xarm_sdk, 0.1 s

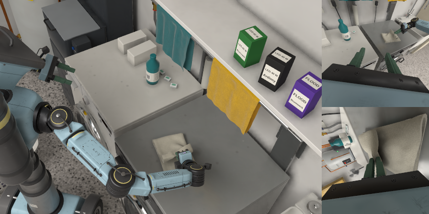R 129 -687 68, 71 42 -57, -48 -30 -82, 7. L 270 -170 298, 17 -88 -45, -99 -15 -7, 58. Camera -727 -746 1422, 63 11 -77, 21 -98 3
right.set_servo_cartesian([129.1, -687.0, 67.9, -124.8, -0.6, -59.0])
right.set_gripper_position(53)
left.set_servo_cartesian([270.1, -170.2, 298.0, -171.2, -63.1, -89.2])
left.set_gripper_position(450)

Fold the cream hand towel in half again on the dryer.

right.set_servo_cartesian([126.9, -688.4, 66.1, -124.9, -0.6, -58.9])
right.set_gripper_position(33)
left.set_servo_cartesian([270.1, -170.1, 297.5, -171.2, -63.1, -89.1])
